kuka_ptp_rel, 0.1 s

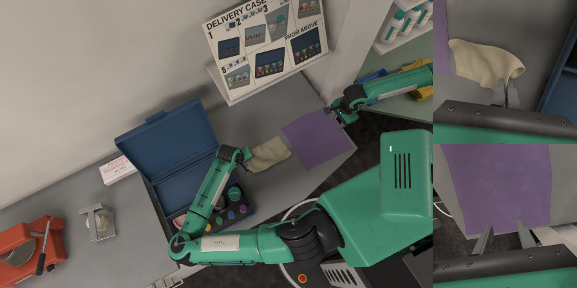R joints 74 54 -97 125 -107 72 -17, 436 -190 82, 0 14 -99, 100 0 0, 46. L joints 40 59 -58 118 76 -72 50, 469 229 63, 2 -36 -93, 1 93 -36, 4. Torso joints 734. Base. Camera 55 383 1365, 39 -5 -92, -43 -89 -14

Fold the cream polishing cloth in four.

L: PTP_REL {A1 -1.17, A2 0.87, A3 1.00, A4 -0.67, A5 3.09, A6 2.28, A7 -2.55}
L: GRIP(6.3)
